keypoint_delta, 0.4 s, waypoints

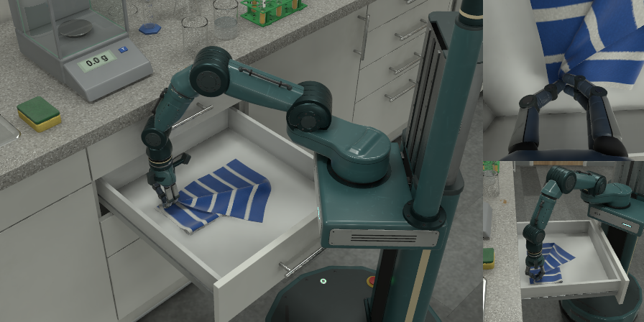R -196 1210 1292, 3 100 -2, 71 -4 -70, 0, tips 0 -5 120, 10 6 121, -10 5 122. Camera 1853, 0 64 77, 100 0 0

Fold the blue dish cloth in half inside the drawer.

R498505502492501506505500493t500491503i500508502m500508502
